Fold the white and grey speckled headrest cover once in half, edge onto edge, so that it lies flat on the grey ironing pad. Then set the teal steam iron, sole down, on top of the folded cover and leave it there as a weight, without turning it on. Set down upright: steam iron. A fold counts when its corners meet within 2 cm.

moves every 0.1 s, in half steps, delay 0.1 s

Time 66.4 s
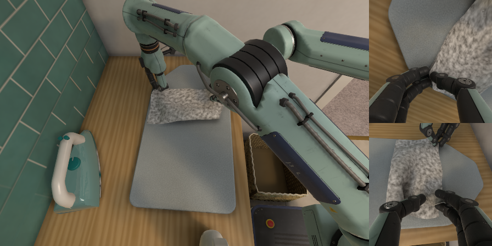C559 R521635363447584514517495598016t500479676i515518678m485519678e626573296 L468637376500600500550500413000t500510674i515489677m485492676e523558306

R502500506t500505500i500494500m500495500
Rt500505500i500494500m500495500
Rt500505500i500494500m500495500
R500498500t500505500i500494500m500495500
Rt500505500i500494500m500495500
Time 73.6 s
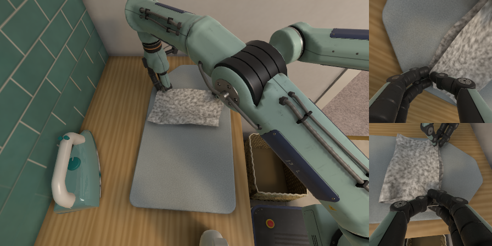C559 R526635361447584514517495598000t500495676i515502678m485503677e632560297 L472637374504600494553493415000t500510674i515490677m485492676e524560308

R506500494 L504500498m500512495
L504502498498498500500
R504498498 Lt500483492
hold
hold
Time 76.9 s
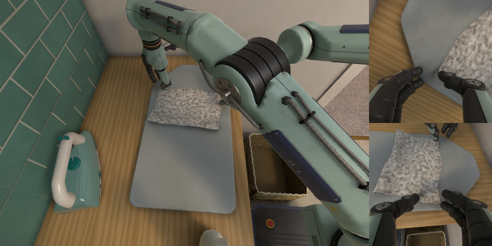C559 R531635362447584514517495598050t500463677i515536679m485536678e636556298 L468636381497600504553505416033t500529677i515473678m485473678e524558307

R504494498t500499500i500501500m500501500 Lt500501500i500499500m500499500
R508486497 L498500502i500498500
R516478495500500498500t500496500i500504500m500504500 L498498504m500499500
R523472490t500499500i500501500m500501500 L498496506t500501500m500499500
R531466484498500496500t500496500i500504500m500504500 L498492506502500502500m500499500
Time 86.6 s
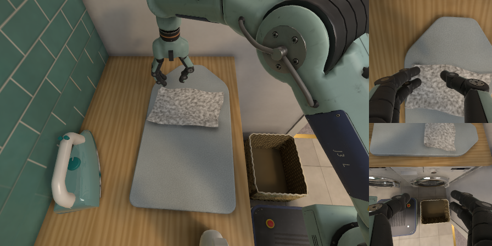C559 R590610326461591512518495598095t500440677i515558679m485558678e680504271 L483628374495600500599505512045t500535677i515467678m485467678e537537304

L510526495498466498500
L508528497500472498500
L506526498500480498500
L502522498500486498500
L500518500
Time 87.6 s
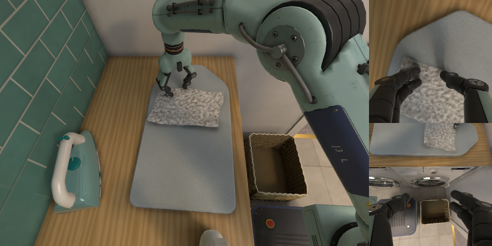C559 R590610326461591512518495598095t500440677i515558679m485558678e680504271 L486638373497600498592503539044t500534677i515468678m485468678e538540307

L500500500
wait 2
L500502502
L502504502500500502500
L502506502
L502506500
hold
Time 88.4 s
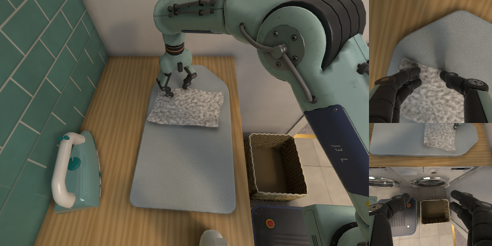C559 R590610326461591512518495598095t500440677i515558679m485558678e680504271 L486638374496600498592504539043t500533677i515468678m485468678e538540307

L500506500t500501500
hold
L500506500
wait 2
Lt500504501i500498500m500498500
L498506498m500499500
L496506498t500507500i500496499m500497499
L496508498t500505500i500498499m500499499
L496508498t500508501i500495500m500496500
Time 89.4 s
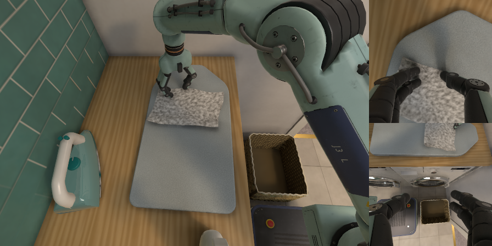C559 R590610326461591512518495598095t500440677i515558679m485558678e680504271 L485639373496600499592504539047t500536676i515465678m485466678e538540307

L496506498t500508501i500497500
hold
Lt500506501
hold
hold
L502508500500500498500
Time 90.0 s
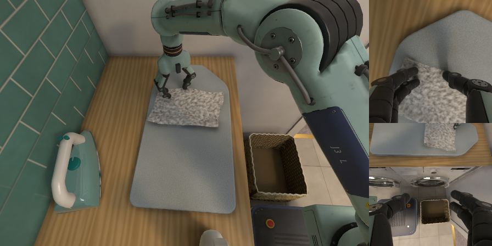C559 R590610326461591512518495598095t500440677i515558679m485558678e680504271 L484639373496600499592504539055t500540676i515462678m485463678e537540307

L502508500500500494500
L502508500
Lt500506501i500498501m500498500
L502508500i500497501m500497500
L500508500t500506501i500496501m500495500
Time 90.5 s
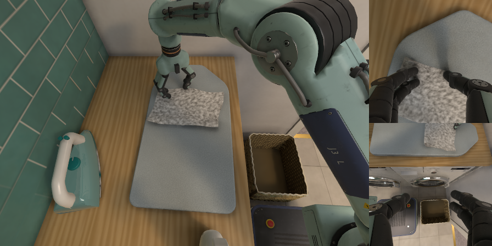C559 R590610326461591512518495598095t500440677i515558679m485558678e680504271 L484639373499600499592501539058t500542677i515462678m485462678e536541306

L498508498t500506501i500495501m500495500
L498508498i500494501m500495500
L498508498t500507500i500491501m500494500
L498508500t500507500i500491501
L498508500i500491501
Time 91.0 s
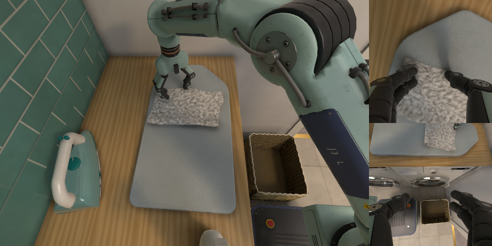C559 R590610326461591512518495598095t500440677i515558679m485558678e680504271 L483639373499600500592501539067t500547677i515459678m485455678e536541306

Li500491501
Lt500498499i500501500m500501500
Lt500491499i500507500m500506500
Lt500484498i500512499m500512499
L502508500500500498500t500483497i500513498m500513498
Lt500489499m500510499
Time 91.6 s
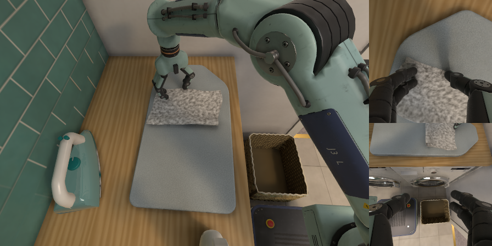C559 R590610326461591512518495598095t500440677i515558679m485558678e680504271 L483639372498600499592502539053t500538676i515463677m485462677e536541306

L504506500i500509500
Lt500500501i500505501
Lm500502501
Lt500501501m500501501
Lt500502501i500502501m500500501
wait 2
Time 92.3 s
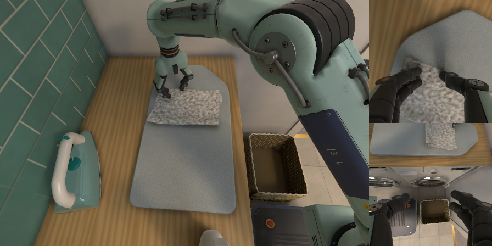C559 R590610326461591512518495598095t500440677i515558679m485558678e680504271 L483639372498600500592502539040t500532676i515471678m485469678e536541306

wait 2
Li500501500m500499500
Lt500504501i500497501m500496501
Lt500511501i500489501m500490501
Lt500515501i500484501m500485501
Lt500514500i500483500m500486500
L500508500t500511500i500484500m500487500
Lt500508500i500486500m500489500
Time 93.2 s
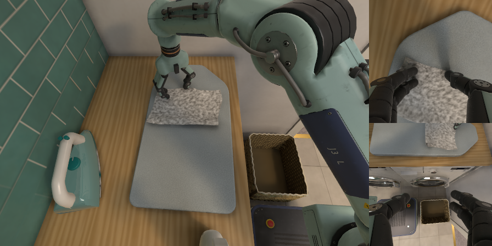C559 R590610326461591512518495598095t500440677i515558679m485558678e680504271 L484639373499600500592501539068t500548676i515458677m485456678e536541306

Li500488500m500491500
R500500500 Li500491501
Li500496501m500497500
Lt500494499i500505500m500505500
Lt500487499i500511500m500511500
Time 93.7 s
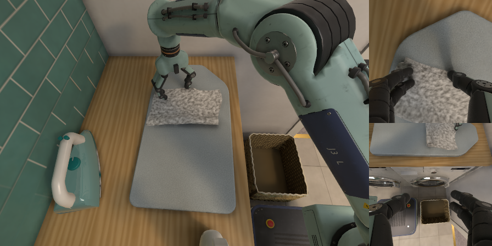C559 R590610326461591512518495598095t500440677i515558679m485558678e680504271 L483639373499600500592501539078t500551676i515451677m485451678e536541306

Lt500480497i500516499m500516499
L502506500i500515499m500514499
R500500502 Lt500492499m500510499
Lt500497501i500508500m500506500
L504504500t500500502
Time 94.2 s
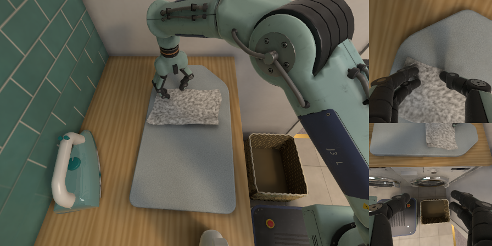C559 R590610326461591512518495598095t500440677i515558679m485558678e680504271 L483639372498600499592502539044t500532674i515465677m485467677e536541306

Lt500501502i500504501m500502501
hold
L502496500
L504486500m500501500
L502476500
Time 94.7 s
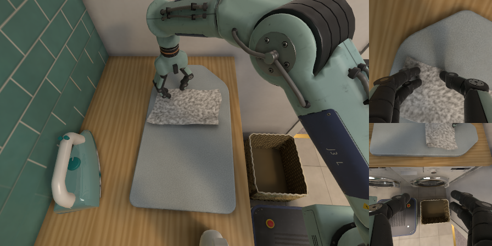C559 R590610326461591512518495598095t500440677i515558679m485558678e680504271 L483638372499600499592501539042t500533676i515468677m485468678e536541306

L502470500t500504500i500496500m500496500
L500472500t500508500i500492500m500493500
R502500500 L500478500t500510500i500489500m500490500
R502500500 L494476496t500511500i500489500m500489500
L492468493t500509500i500491500m500491500
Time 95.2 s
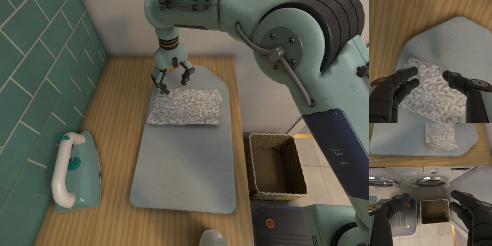C559 R590610326461591512518495598095t500440677i515558679m485558678e680504271 L483631372499600499592501539061t500543676i515459678m485459678e536539305

L485460487
L479458482
R500500500 L472464476
L468470472
L464476469
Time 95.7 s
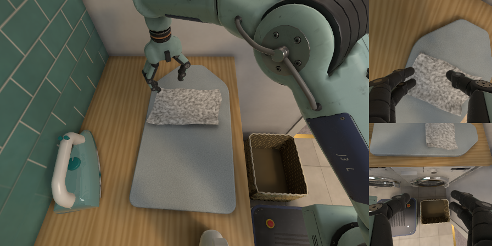C559 R590610326461591512518495598095t500440677i515558679m485558678e680504271 L477622367499600500592501539072t500548676i515453678m485454678e534536301

L464478469
L468484470
L472490472
L478494478
L485494487
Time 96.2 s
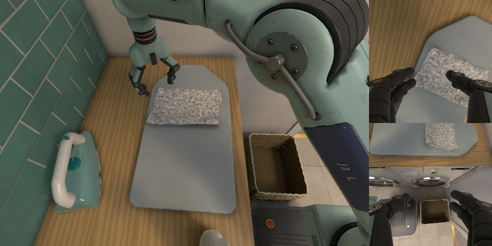C559 R590610326461591512518495598095t500440677i515558679m485558678e680504271 L469618360500600500592501539072t500548676i515453678m485454678e531535297

L492496493
hold
L500500500
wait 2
L498496494
L495492488500500502500t500499500i500500501
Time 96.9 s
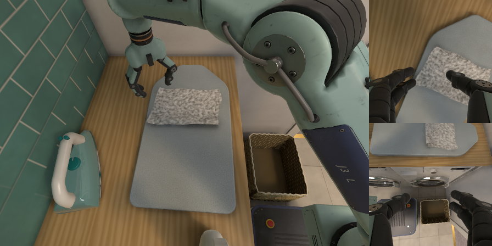C559 R590610326461591512518495598095t500440677i515558679m485558678e680504271 L468617359499600499592501539072t500548676i515453678m485454678e530535297

L490486479500502504500
L486484473498504504500
L483480465498504506500i500501500
L479478458498504506500m500501500
L474476450498504506500
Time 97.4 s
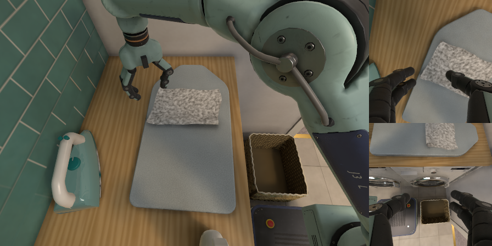C559 R590610326461591512518495598095t500440677i515558679m485558678e680504271 L464613351495600498593505536072t500548676i515453678m485454678e531529292

L466474441497504508500
L461474437497506510500i500501500
L461474435497506510500t500499500
L461476433497506510500t500497500i500502500m500502500
L459478431497506510500t500499500i500501500m500501500
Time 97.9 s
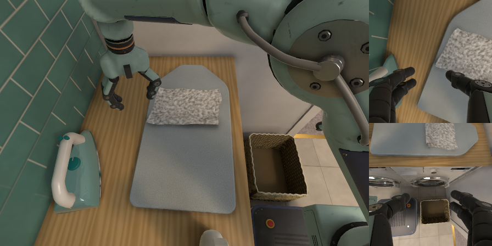C559 R590610326461591512518495598095t500440677i515558679m485558678e680504271 L454606334487599497594513532070t500547676i515454678m485455678e531522282

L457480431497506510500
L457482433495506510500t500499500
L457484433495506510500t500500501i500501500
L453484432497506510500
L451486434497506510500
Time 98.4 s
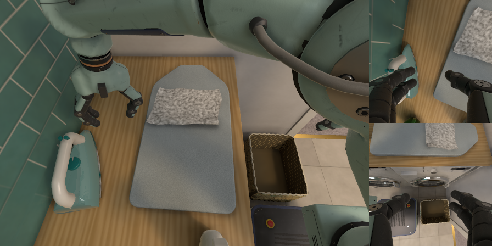C559 R590610326461591512518495598095t500440677i515558679m485558678e680504271 L442602317478597495594522526068t500546677i515455678m485455678e531517273

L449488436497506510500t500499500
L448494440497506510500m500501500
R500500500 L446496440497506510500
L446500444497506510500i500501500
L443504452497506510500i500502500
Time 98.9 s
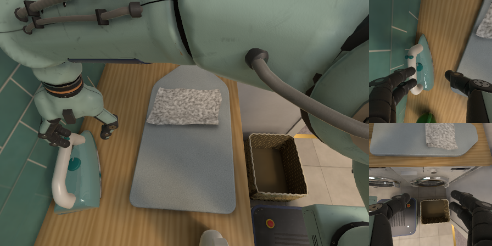C559 R590610326461591512518495598095t500440677i515558679m485558678e680504271 L428600300470595494593530520067t500545677i515455678m485456678e528516268

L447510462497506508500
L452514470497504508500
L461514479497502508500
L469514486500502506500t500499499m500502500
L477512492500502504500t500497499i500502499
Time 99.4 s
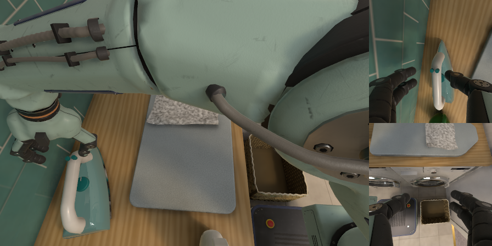C559 R590610326461591512518495598095t500440677i515558679m485558678e680504271 L416604293464593494592536516066t500545677i515457678m485456678e523520268

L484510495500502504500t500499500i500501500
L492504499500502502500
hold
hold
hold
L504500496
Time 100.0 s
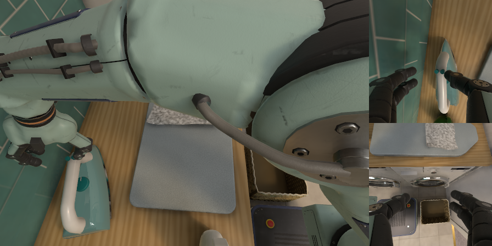C559 R590610326461591512518495598095t500440677i515558679m485558678e680504271 L414605292463593494592537515064t500544677i515458678m485457678e522521268

L506498494
L511496489500500498500
L515494485500500496500
L517492481500498496500
L520490477500498496500
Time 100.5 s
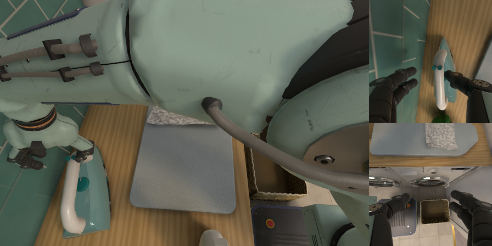C559 R590610326461591512518495598095t500440677i515558679m485558678e680504271 L417604289465593494592536515064t500544677i515458678m485457678e523519266

L522492474500500494500
L522494470500500494500
L519500465500498494500
L517506467
L508516471502500494500
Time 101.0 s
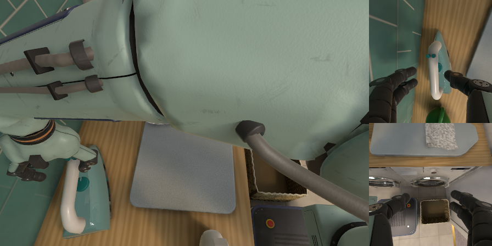C559 R590610326461591512518495598095t500440677i515558679m485558678e680504271 L422603281469595494593532516064t500544677i515458678m485457678e526515261

L502526478502500494500
L495534484500498494500
L493538491500498494500
L490536493
L490534493500500496500
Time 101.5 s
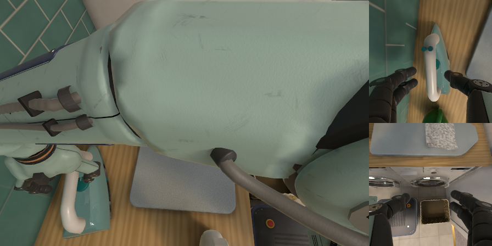C559 R590610326461591512518495598095t500440677i515558679m485558678e680504271 L421612278473596495595527517064t500544677i515458678m485457678e522518262

L494530496500500496500
L494524498500500496500
L496516500
L498510500
hold
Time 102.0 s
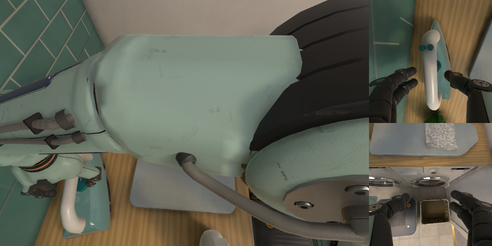C559 R590610326461591512518495598095t500440677i515558679m485558678e680504271 L420618277476597495595524517064t500544677i515458678m485457678e519522263

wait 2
Lt500496500i500504500m500503500
Lt500495500i500505500m500505500
Lt500495500i500505500
Lt500495500i500505500m500505500
Lt500495500i500506500m500505500
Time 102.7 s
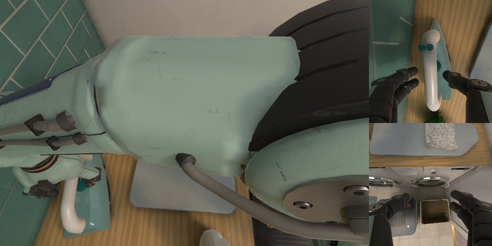C559 R590610326461591512518495598095t500440677i515558679m485558678e680504271 L420618277476597495595525517055t500539677i515462678m485462678e519522263

Lt500495500i500506500m500505500
Lt500494500i500506500m500505500
Lt500494500i500506500m500505500
Lt500494500i500506500m500505500
Lt500494500i500506500m500505500
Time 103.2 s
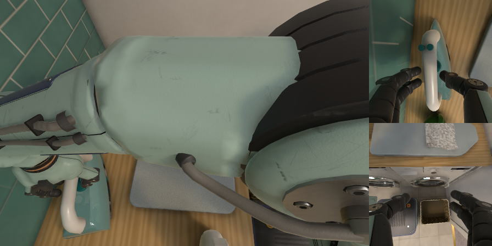C559 R590610326461591512518495598095t500440677i515558679m485558678e680504271 L420618277476597495595525517038t500531677i515471678m485469678e519522263

Lt500494500i500506500m500505500
Lt500494500i500506500m500505500
Lt500494500i500506500m500505500
Lt500499500i500506500m500505500
Li500501499m500505500
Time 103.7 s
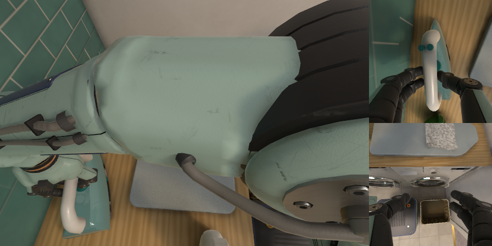C559 R590610326461591512518495598095t500440677i515558679m485558678e680504271 L420618277476597495595525517024t500523677i515478679m485476678e519522263

Lm500505500
Lt500498499i500503499m500499500
Lt500490496i500509497m500505498
Lt500482493i500515495m500511495
Lt500476490i500520493m500517494
Lt500478491
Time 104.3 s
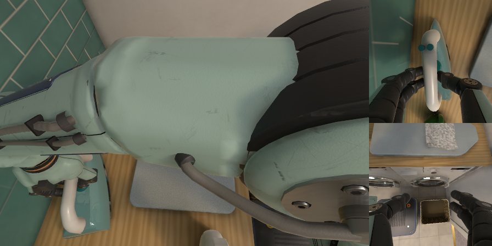C559 R590610326461591512518495598095t500440677i515558679m485558678e680504271 L420618277476597495595524517020t500522676i515480678m485480677e519522263

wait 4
L502494500
hold
hold
L502490500
L502484500
L502476500
L502468500
L506460500
